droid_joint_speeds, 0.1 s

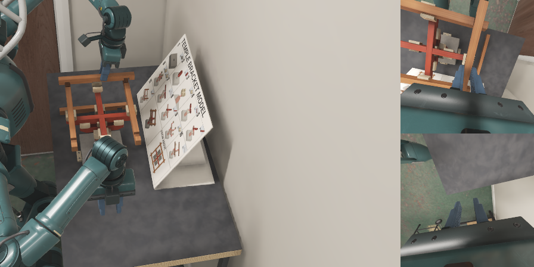R joints 98 83 -73 120 -76 111 -50, 330 -372 1071, 0 0 -100, 100 -1 0, 28. L joints 117 33 -100 104 -56 94 68, 375 109 1080, -20 0 -98, 1 100 0, 15. Torso joints 381. Base. Camera 233 -1152 2200, 24 64 -73, 96 -24 11

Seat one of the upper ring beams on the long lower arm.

[0.00, 0.00, 0.00, 0.00, 0.00, 0.00, 0.00, 0.74, -0.03, 0.01, -0.01, 0.03, -0.03, -0.04, 0.01, 0.92, 0.000, 0.000, 0.000, 0.00]
